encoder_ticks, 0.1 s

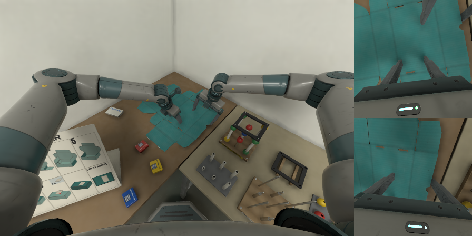R joints 85 39 -103 99 -100 65 -73, 639 -181 30, 12 13 -98, -69 -70 -18, 128. L joints 85 21 -107 98 -112 55 -140, 636 -10 18, 25 -25 -94, -72 -70 0, 74. Torso joints 751. Base. Head -2 50. Camera 131 -3 622, 64 -2 -77, -4 -100 0
3015,2489,876,3176,913,2785,1218,128,3015,2284,827,3167,776,2677,457,74,751,0,0,2048,2025,2616

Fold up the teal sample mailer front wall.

3016,2529,895,3225,881,2740,1236,128,3006,2280,821,3159,774,2672,448,75,751,0,0,2048,2025,2616
